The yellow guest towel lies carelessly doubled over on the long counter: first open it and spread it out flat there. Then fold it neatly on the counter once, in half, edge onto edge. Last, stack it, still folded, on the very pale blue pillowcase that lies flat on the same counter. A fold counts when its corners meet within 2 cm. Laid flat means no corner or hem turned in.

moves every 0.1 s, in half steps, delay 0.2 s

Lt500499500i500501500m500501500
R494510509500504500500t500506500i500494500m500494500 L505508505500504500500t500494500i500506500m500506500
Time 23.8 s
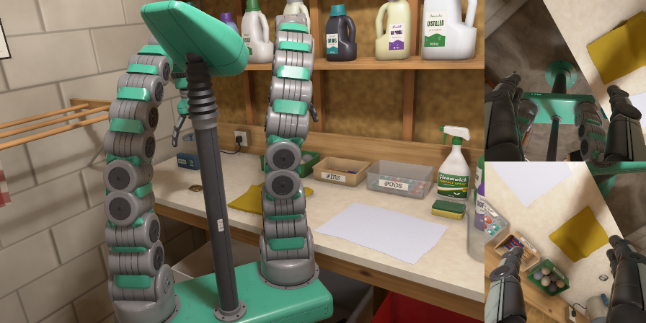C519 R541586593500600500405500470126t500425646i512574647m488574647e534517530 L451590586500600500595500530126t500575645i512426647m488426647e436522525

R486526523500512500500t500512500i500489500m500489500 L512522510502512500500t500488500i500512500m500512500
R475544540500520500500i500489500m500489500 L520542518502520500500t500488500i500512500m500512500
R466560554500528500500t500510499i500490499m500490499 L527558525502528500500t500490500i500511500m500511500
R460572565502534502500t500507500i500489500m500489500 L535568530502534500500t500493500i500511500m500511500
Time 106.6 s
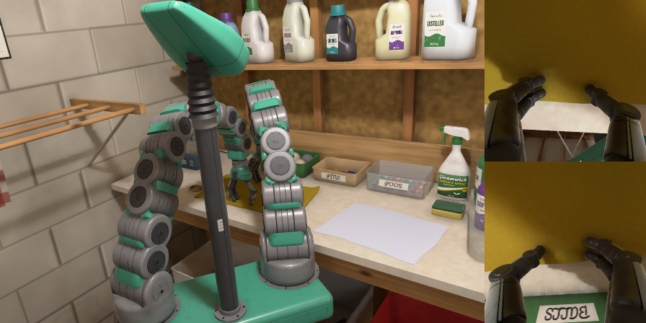C519 R510665654499600501422498562059t500461645i512537646m488538646e511559601 L486665610499600501578502438060t500539645i512462646m488462646e459561564

L500508500500500500500
hold
Rt500505500i500495500m500495500 Lt500495500i500505500m500505500
R500506498t500505500i500495500m500495500 Lt500495500i500505500m500505500
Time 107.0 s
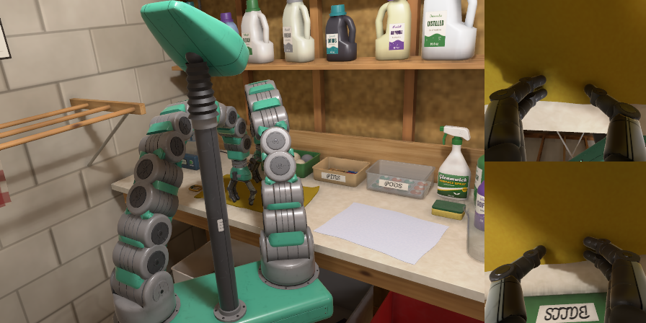C519 R510665654499600501422498562054t500463645i512534646m488535646e511559601 L486665610499600501578501438056t500537645i512464646m488465646e459561564

hold
Rt500505500i500495500m500495500 Lt500495500i500505500m500505500
Rt500505500i500495500m500495500 Lt500495500i500505500m500505500
Lt500495500
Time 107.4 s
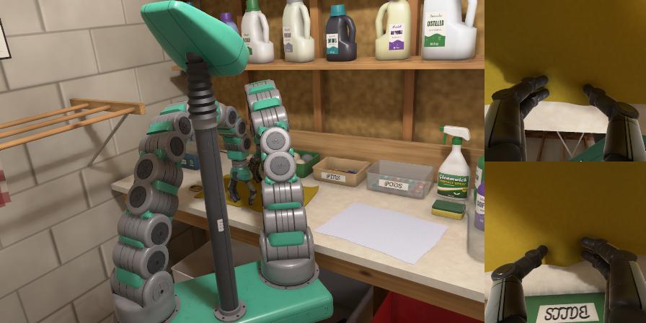C519 R510665654499600501422498562048t500465645i512531646m488531646e511559601 L486665610499600501578501438051t500535645i512467646m488468646e459561564

Rt500505500i500495500m500495500 Lt500495500i500505500m500505500
Rt500505500i500495500m500495500 Lt500495500i500505500m500505500
Lt500495500
Rt500505500i500495500m500496500 Lt500495500i500505500m500505500
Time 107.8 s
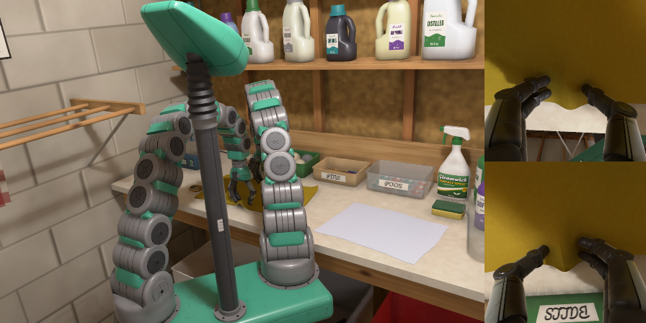C519 R510665654499600501422498562041t500468645i512526646m488526646e511559601 L486665610499600501578501438044t500533646i512471646m488472646e459561564

Rt500505500i500495500m500496500 Lt500495500i500505500m500505500
Rm500496500 Lt500495500m500505500
Rt500505500i500495500m500496500 Lt500495500i500505500m500505500
Rt500505500i500495500m500496500 Lt500495500m500505500
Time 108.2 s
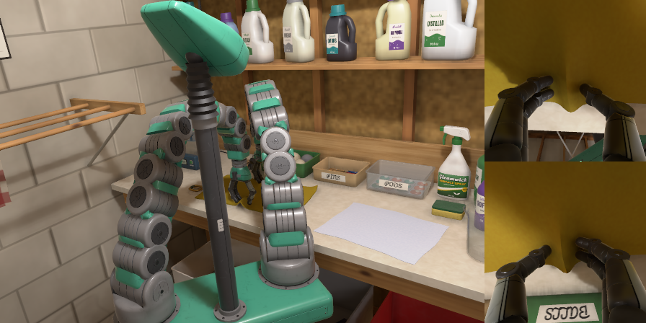C519 R510665654499600501422498562033t500471645i512522646m488522646e511559601 L486665610499600501578501438037t500530646i512475646m488476647e459561564

Rt500505500i500495500m500496500 Lt500495500i500504500m500505500
Rt500505500i500495500m500496500 Lt500495500i500504500m500505500
Rt500505500i500495500m500496500 Lt500494500i500504500m500505500
Rt500505500i500495500m500496500 Li500504501m500505500
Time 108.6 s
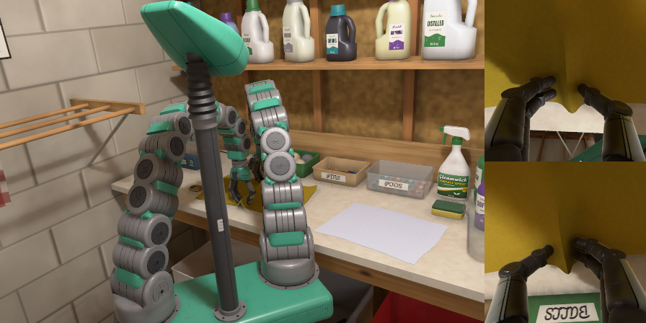C519 R510665654499600501422498562026t500475645i512518647m488518646e511559601 L486665610499600501578501438030t500527646i512479646m488480647e459561564

Rt500505500i500495500m500496500 Lt500494500i500504501m500505500
Rt500505500i500495500m500496500 Lt500494500i500504500m500506500
Rt500505500i500495500m500496500 Lt500494500i500506500m500506500
Rt500505500i500494500m500496500 Lt500494500i500506500m500506500
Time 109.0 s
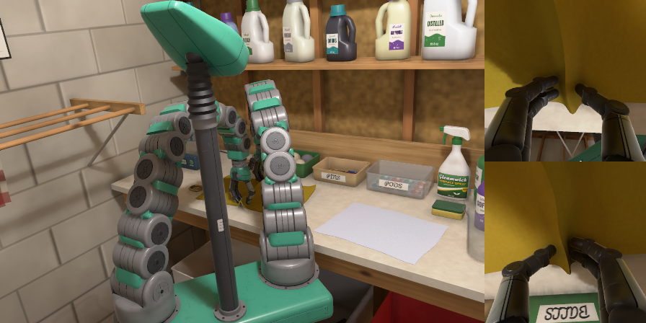C519 R510665654499600501422498562017t500479646i512514647m488514646e511559601 L486665610499600501578501438022t500522646i512483647m488484647e459561564

Rt500505500i500494500m500496501 Lt500494500i500505500m500506500
Rt500505500i500494500m500496501 Lt500494500i500505500m500506500
Rt500505500i500494500m500495500 Lt500494500i500505500m500506500
Rt500506500i500494500m500494500 Lt500499499i500505500m500507499
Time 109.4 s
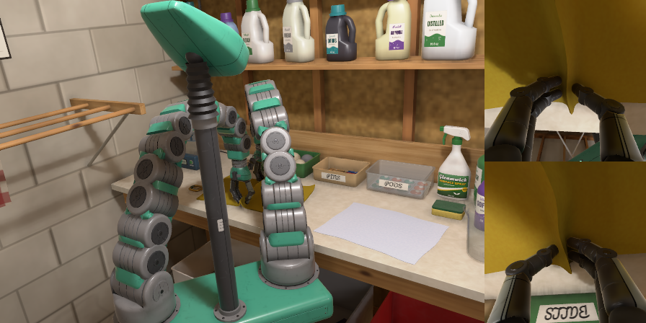C519 R510665654499600502422498562009t500483646i512509647m488510647e511559601 L486665610499600501578501438011t500517646i512488647m488490647e459561564

Rt500501499i500493499m500494499 Li500505500m500507499
Rm500494499 Li500505500m500507499
Ri500494499m500493499 Li500505500m500506500
Rt500514495i500491495m500491496 Lt500501500i500505500
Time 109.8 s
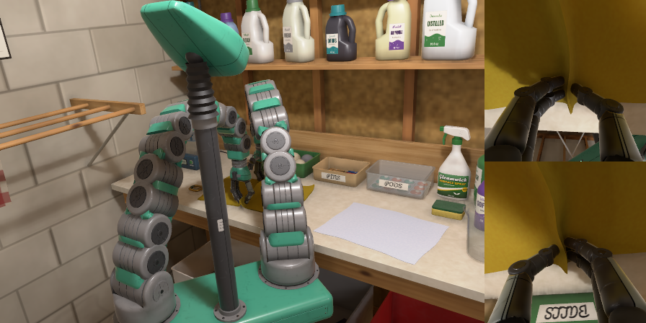C519 R510665654499600502422498562005t500483646i512504648m488506647e511558601 L486665610499600501578502438006t500516645i512493647m488495647e459561564

Rt500525489i500483490m500484491 Li500505500m500501499
Rt500535480i500476484m500477485 Li500501500m500502499
Rt500533481i500477486m500477486 Lt500488496i500508496m500510495
Rm500478487 Lt500477489i500517490m500519490
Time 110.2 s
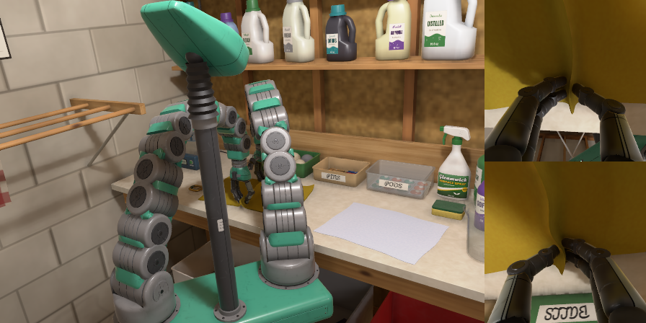C519 R510665654499600501422498562000t500486645i512502646m488503646e511559601 L485665611499600501578502438005t500518645i512495647m488497647e459561564

Lt500468483i500524486m500525485
Lt500470483
Li500522487
hold
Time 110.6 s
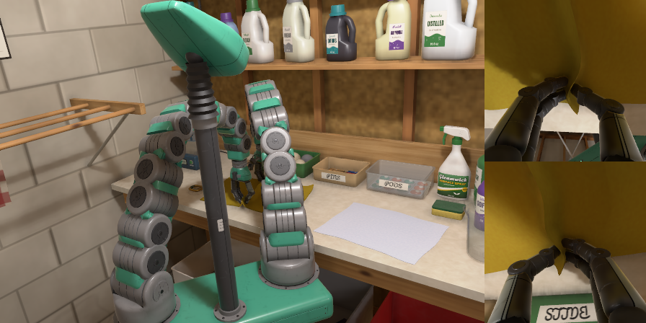C519 R510665654499600501422498562000t500486645i512502646m488503645e511559601 L486665610499600501578501438000t500515644i512498645m488500646e459561564

R500500500 L500500500
R498484500498500500500e491494498 L500484500500500498500
R498468500498500498500 L500468500
R500458500 L498458500498500498500
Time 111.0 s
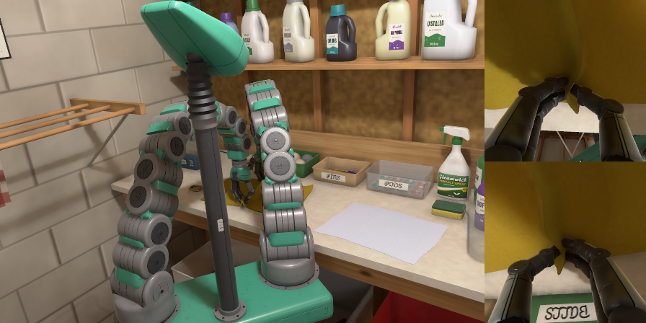C519 R510663654499600501422499562000t500486645i512502646m488503645e510558601 L486663610500600501579501438000t500515644i512498645m488500646e458560564

R498452500 L496454501
R495446503 L495446503
R493446506 L495446505
R493458506 L493456506
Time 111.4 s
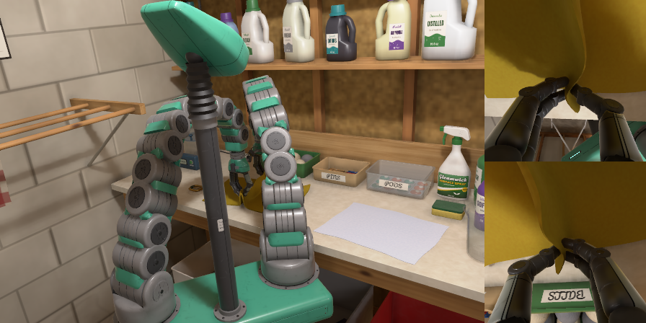C519 R510653654500600500422500562000t500486645i512502646m488503645e510553598 L485653611500600500579500438000t500515644i512498645m488500646e456555561

R495474503 L495472503
hold
L500498500
R500498500
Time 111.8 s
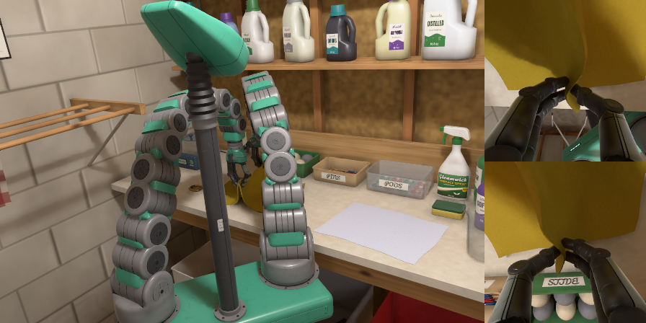C519 R508647655500600500422500562000t500486645i512502646m488503645e509551597 L484646611500600500579500438000t500514644i512498645m488500646e455552560

R500498500
hold
hold
hold
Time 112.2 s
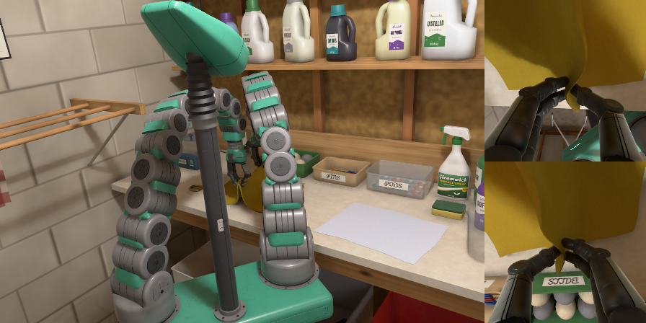C519 R508647655500600500422500562000t500486645i512502646m488503645e509551597 L484646611500600500579500438000t500514644i512498645m488500646e455552560

hold
Re509498502
hold
Re515498503
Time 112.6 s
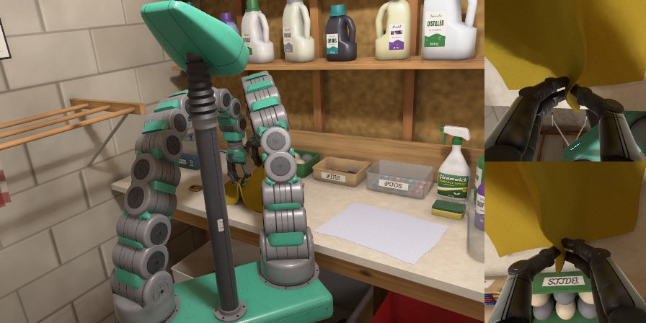C519 R508646655500600500422500562000t500486645i512502646m488503645e510550597 L484646611500600500579500438000t500514644i512498645m488500646e455552560

Re517498503
Re521500504
R500488498500502500500e518494498 L496486501500502500500
R503464495500506500500e518484490 L490464500500506500500
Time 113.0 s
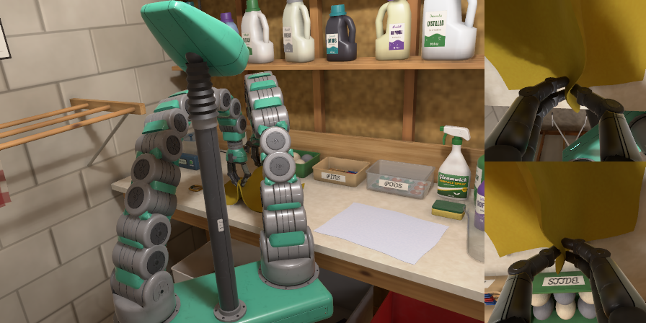C519 R508647655500600500422500562000t500486645i512502646m488503645e512550597 L484646611500600500579500438000t500514644i512498645m488500646e455552560

R504438487500512500500e509470476 L482438500500514500500
R505416476500520498500 L476414501500522500500
R507406464498530498500 L464404501500530500500
R508408449496540501500 L453408499500538502500
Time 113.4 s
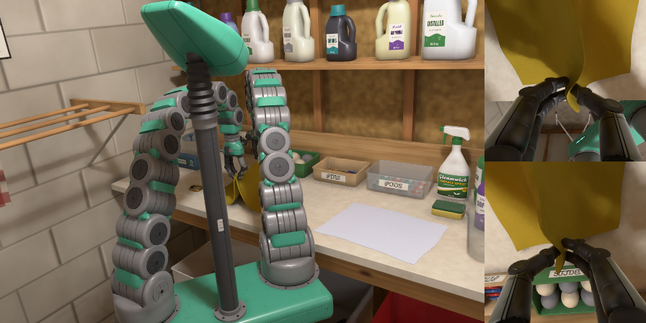C519 R509633652500600501428499569000t500486645i512502646m488503645e514544592 L480633611501600500572499430000t500514644i512498645m488500646e452547557

R503416434496548501500 L445418501500546502500
R496428421494552499500 L442430506498552502500
R488440411492554500500 L440442504498554502500
R481448406490556500500 L440450506500554500500
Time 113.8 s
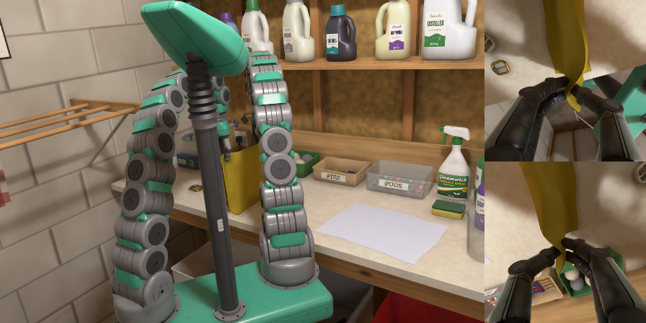C519 R510615639500600499455500589000t500487645i512501646m488503645e514533577 L468615611500600500545500411000t500514644i512498645m488500646e444539554

R474460401490556500500 L439460502498554500500
R470468400492556500500 L443470499498554502500
R463482399492554500500 L445480493500552502500
R457492398495550497500 L448490484500550500500
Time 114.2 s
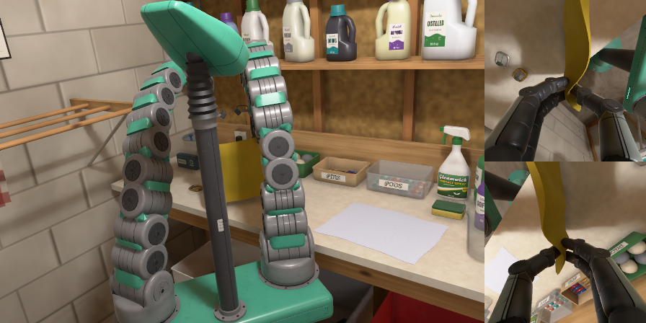C519 R505606618499600496495504600000t500487645i512501646m488503645e510525559 L455606612500600500505500400000t500514644i512498645m488501645e436536552

R450498402497544496500 L453500481498546500500
R444502403500542498500e455496407 L457504478496540501500
R438502406500540498500 L460504475494538499500
R436504407500536500500 L464502475496536499500
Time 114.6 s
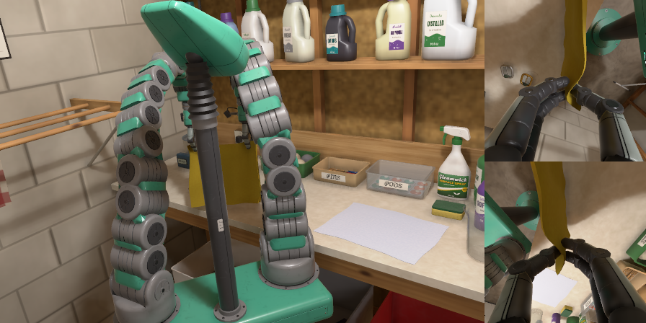C519 R494605596499600496529504596000t500487645i512502646m488503645e500523537 L445605608500600499470499405000t500514644i512498645m488501645e427533548

R435506409502536500500 L464502475496534499500
R435508411502536498500 L466506474493532497500e461504489
R444522424502530500500 L473522479493528497500
R459544449500520500500 L483544485496520499500
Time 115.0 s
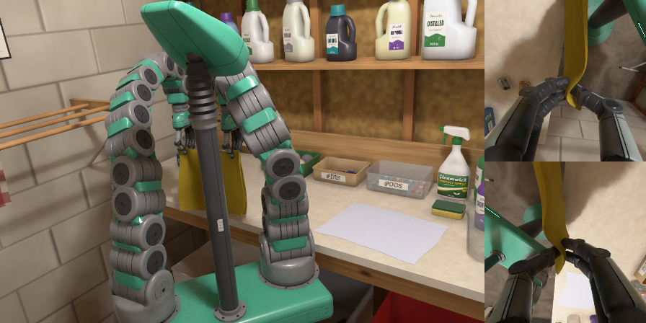C519 R480606576500600499554501584000t500487645i512502646m488503645e487526515 L437606602501600495446497416000t500514644i512498645m488501645e419533545

R486554480500512500500 L496552503498510500500
R515550515 L518546527500504500500
R533532544 L538534545
R549514560 L549518560
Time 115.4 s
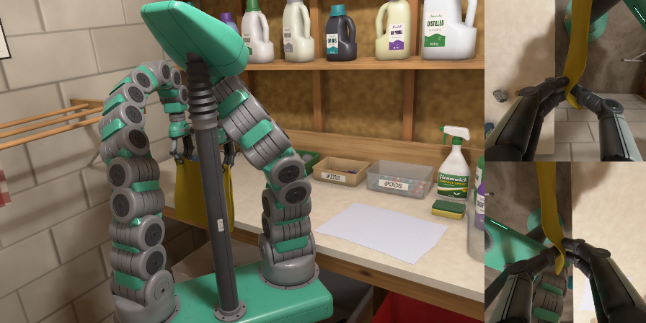C519 R476616572500600500562499578000t500487645i512502646m488503645e482532510 L437616603501600493438495422000t500514644i512498645m488501645e417537548

R557506568 L555506569
R557504572 L557502570
R555504572 L555504571502500502500
R555508569 L555510569
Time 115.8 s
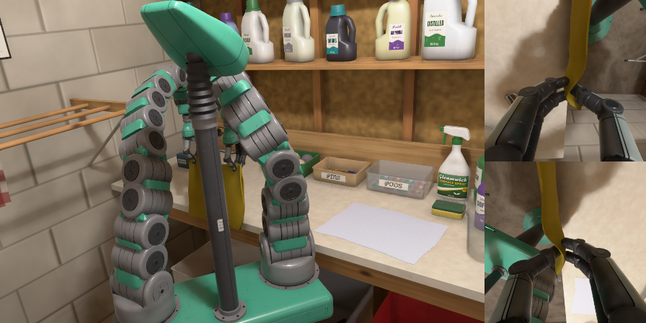C519 R488618586500600499562500578000t500487645i512502646m488503645e489529526 L448618617501600492438495422000t500514644i512498645m488501645e432544562

R549524562 L550524563
R541548551 L541548551
R535562544 L535562544e526542540
R533566540 L533566542e518542539
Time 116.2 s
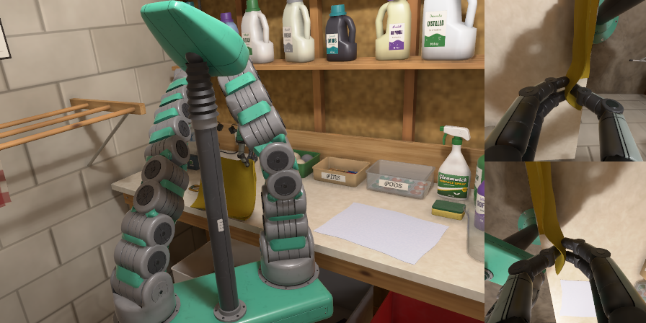C519 R498624599500600499562501578000t500487645i512502646m488503645e495530541 L458624630500600492438494422000t500514644i512498645m488501645e446556575

R533566540 L531566541
R533564542 L533566542502500498500
R533564542 L533566540503500495500
R532564538504500499500 L530562539507500493500
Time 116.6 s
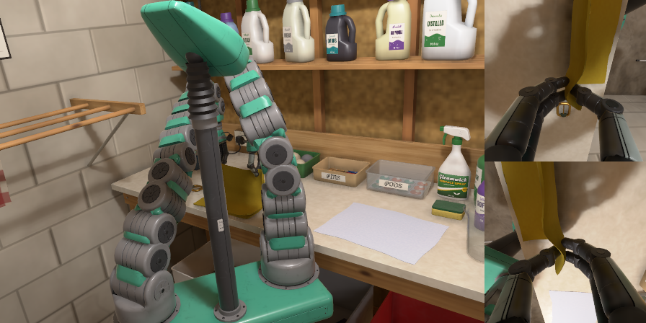C519 R505638609500600499562501578000t500487645i512502646m488503645e500536555 L466638640500600492438494422000t500514644i512498645m488501645e452568584

R529562535507500496500 L528562537511500494500
R527560533511500496500 L528560535517500494500
R524556530512500498500 L524552528517498494500
R519546523 L518544521512500498500
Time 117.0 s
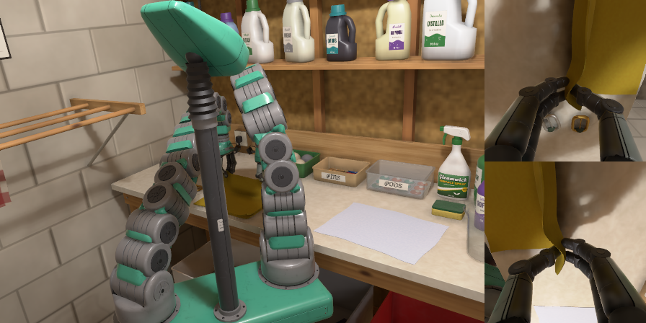C519 R512652617501600503562497578000t500487645i512502646m488503645e504542566 L473653648504600499438502422000t500514644i512498645m488501645e455576588

R516538519504500501500 L514536520508500500500
R513534516 L511534516
R509528513502500502500 L508528511502500502500
hold
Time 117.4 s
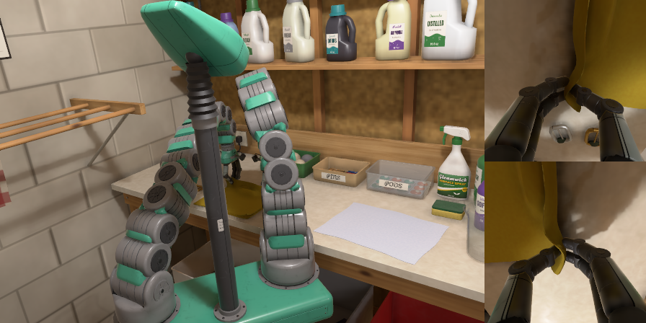C519 R516661622501600506562495578000t500487645i512502646m488502645e508547573 L476661653505600505438507422000t500514644i512498645m488501645e457581589

R500506500
R500502498
hold
hold
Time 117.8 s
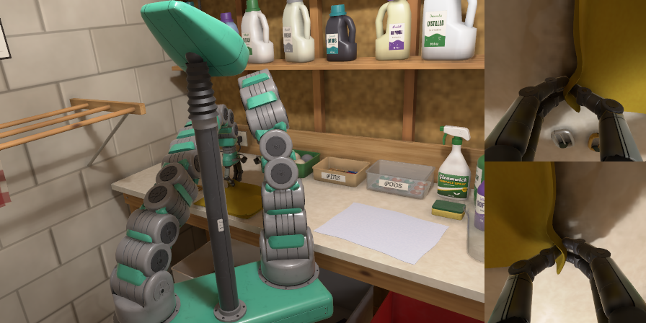C519 R516663622500600507562495578000t500487645i512502647m488502645e509548574 L477663653504600505438507422000t500514644i512498645m488501645e458582590

Rt500529483m500479488 Lt500473485i500520488m500521487
Rt500520489i500488491m500490493 Lt500482491i500510494m500510493
Rt500500498i500509499m500510500 Lt500500499i500490500m500488500
Rt500486501i500522500m500523501 Lt500514501i500476501m500474501
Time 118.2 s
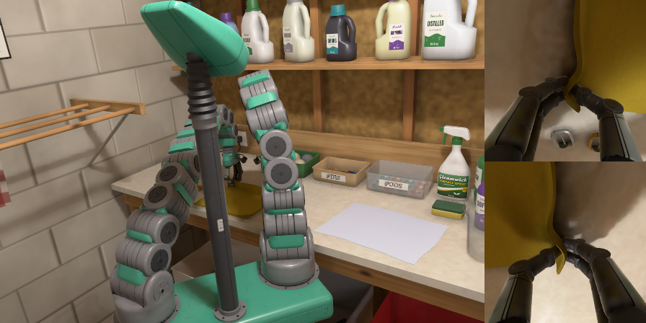C519 R516663622500600507562495578000t500487644i512503647m488503645e509548574 L477663653504600505438507422000t500514644i512498645m488501646e458582590

Rt500482501i500525500m500525501 Lt500517502i500474502m500472501
Rt500480502i500521500m500521501 Lt500519502i500477501m500476500
Rt500487501i500510500m500509501 Lt500514501i500490500m500489500
Rt500492501 Li500498500m500497500
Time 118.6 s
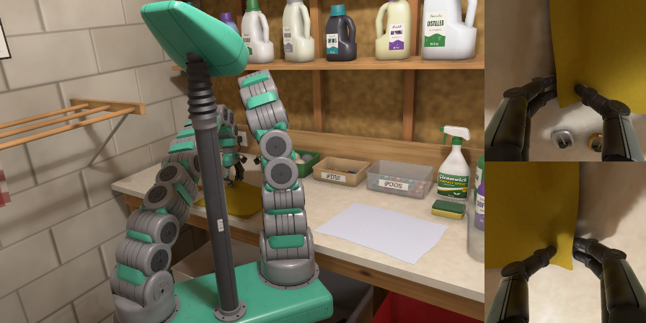C519 R516663622500600507562495578036t500473645i512526646m488526646e509548574 L477663653504600505438507422036t500527645i512474647m488474646e458582590

Ri500499501
Rm500499500
Rt500499500i500499500 Lt500501501m500501500
Rt500501500 Lt500499501
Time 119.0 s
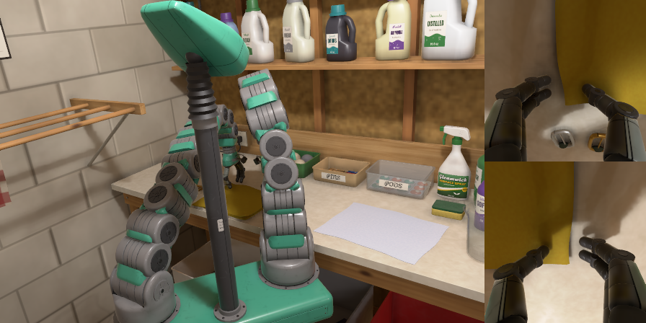C519 R516663622500600507562495578045t500466646i512528647m488529647e509548574 L477663653504600505438507422046t500535645i512472647m488471646e458582590

Lt500498501
Rt500502500 Lt500497500
Rt500503500 Lt500497500
Rt500503500 Lt500496500
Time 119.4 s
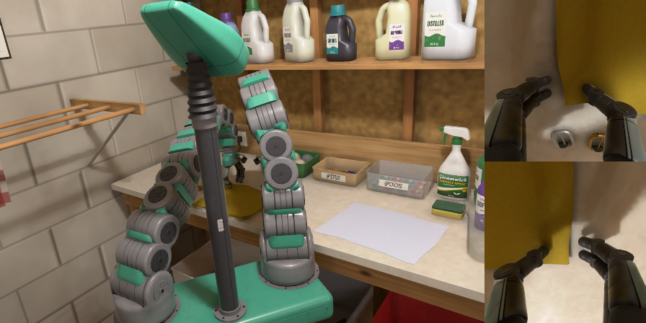C519 R516663622500600507562495578044t500467646i512528646m488528647e509548574 L477663653504600505438507422045t500533646i512472647m488472646e458582590

Rt500503500
Rt500503500 Lt500497500
Rt500499500i500503500m500503500 Lt500501500i500497500m500498500
R503488505 L503488504
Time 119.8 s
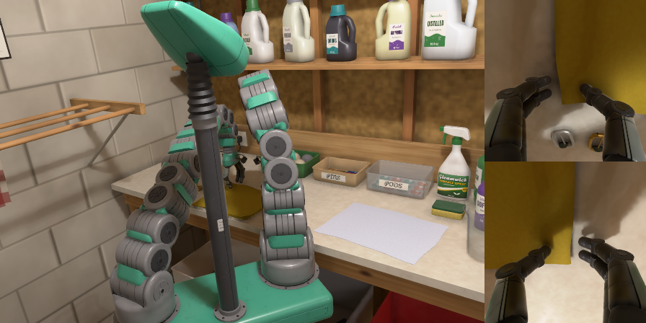C519 R516663622500600507562495578041t500470646i512528646m488528647e509548574 L477663653504600505438507422042t500530646i512472647m488472646e458582590

R508474509t500497500m500502500 L508474509
R510464510 L508464511
R509458513t500499500 L509458515m500499500
R507460513 L508464509
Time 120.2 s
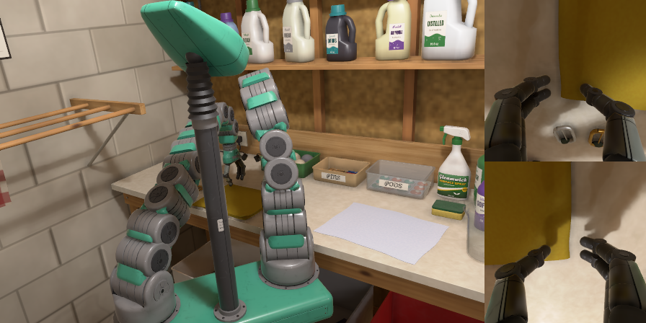C519 R518658623500600507562495578045t500468646i512530646m488531647e509546573 L478657655504600506438507422045t500531646i512469647m488470646e459582590

R506468507 L507468507
R505482503 L505482503
hold
R500498500
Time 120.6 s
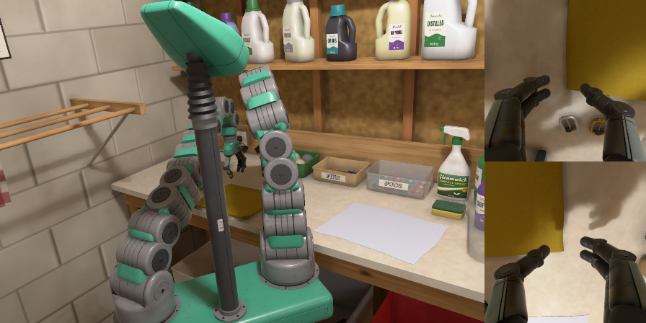C519 R519651625500600507562495578045t500468646i512531646m488531647e510543571 L479651656504600506438507422045t500531646i512469647m488469646e461583592

L500500500
R500500500 L500500500i500501500m500501500
R497508496495500503500t500501500i500499500m500499500 L497508496495500503500
R492516491487500507500 L492516491489500508500e507536523
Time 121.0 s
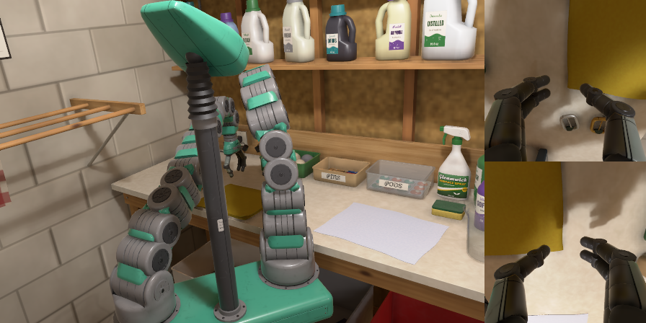C519 R519651625500600507562495578045t500468646i512531646m488531647e510543571 L479651656504600506438507422045t500531646i512469647m488469646e461583592

R489530488481500508500 L492530489486500511500e502544530
R489542488481500508500 L489542488486500511500e496544529
R493542493487500507500 L491546485487500509500e495540524
R495534497493500504500 L497538495493500506500e497532515
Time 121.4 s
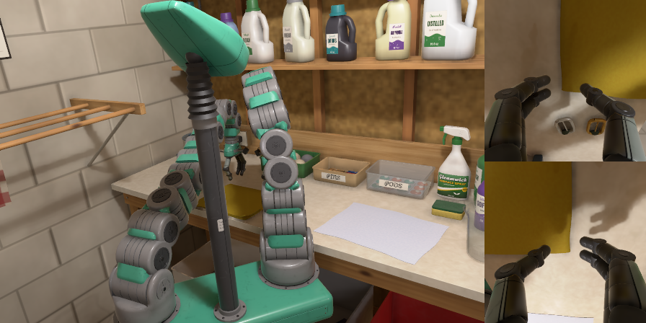C519 R517657622495600495562507578044t500469646i512530646m488530647e513547579 L477657654497600496438495422045t500531646i512470647m488470646e461591597

R498530498 L498528502
R500524500 L498520502
R500516500 L500512500
L502506500
